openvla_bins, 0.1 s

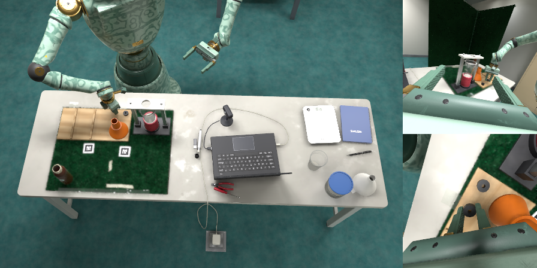R -455 -125 1992, 2 41 91, 65 68 -33, 26. L -35 -342 1865, -67 66 -33, -74 -61 28, 110. Base. Camera 1801, 0 -42 -91

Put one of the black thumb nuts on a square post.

133 119 115 127 118 107 38 128 128 128 128 128 128 255 128 128 128
